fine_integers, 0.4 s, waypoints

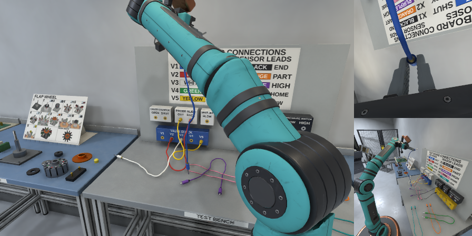R 637 210 596, 73 -61 -31, 64 77 0, 13. Base. Camera -167 163 563, 93 14 -33, 14 -99 -1
63678,20986,59622,6459,17987,-4755,1337,0,0,0

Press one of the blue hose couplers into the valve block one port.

63663,20970,59636,6459,17993,-4756,0,3,3,0
